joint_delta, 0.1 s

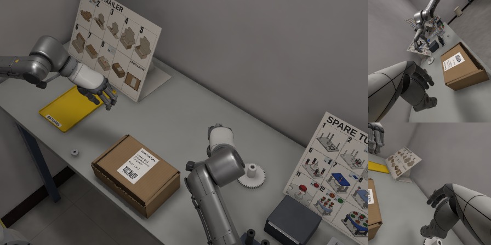R joints 55 69 -61 115 54 -32 36, 685 -200 186, 21 24 -95, 77 56 31, 59, tips 12 13 134, 26 89 136, 6 89 136, -11 43 71. L joints 46 65 -41 126 76 -54 -9, 596 175 196, 24 -6 -97, -31 94 -14, 30, tips 15 -28 134, 26 -74 135, 6 -74 135, -11 -43 71. Torso joints 762. Base. Camera 61 -630 1202, 49 42 -76, 65 -76 0

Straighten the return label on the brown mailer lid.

done
